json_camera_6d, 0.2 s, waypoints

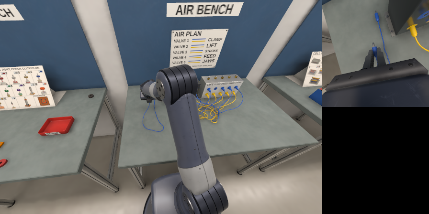R -81 -53 854, -4 23 97, 100 -4 5, 12. Base. Camera 657, 0 -69 -72
{"arm": {"position": [-0.081, -0.053, 0.854], "rotation": [-0.055, -0.971, 0.231, 0.998, -0.044, 0.051], "gripper": 0.012}, "base": [0.000, 0.000, 0.000]}

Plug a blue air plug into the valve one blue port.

{"arm": {"position": [-0.050, -0.032, 0.814], "rotation": [-0.068, -0.969, 0.237, 0.997, -0.057, 0.055], "gripper": 0.000}, "base": [0.000, 0.000, 0.000]}
